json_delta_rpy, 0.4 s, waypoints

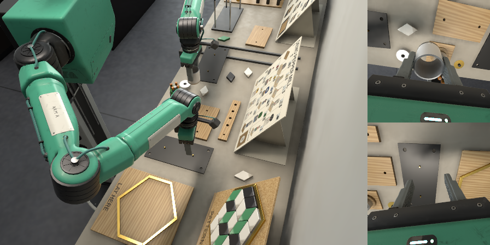R 499 -254 130, 0 0 -100, 0 -100 0, 60. L 463 59 176, 1 0 -100, -20 -98 0, 51. Base. Camera 661 -842 975, -18 62 -77, 98 17 -10

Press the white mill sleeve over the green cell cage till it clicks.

{"right": {"position": {"x": 0.4, "y": 0.2, "z": -0.1}, "rotation": {"roll": -0.1, "pitch": -0.3, "yaw": -0.5}}, "left": {"position": {"x": -65.0, "y": -35.0, "z": 32.3}, "rotation": {"roll": 0.1, "pitch": 0.0, "yaw": -0.2}, "grip": 0.38}, "base": {"forward": 0.2, "left": 0.0, "turn_left": 0.1}}
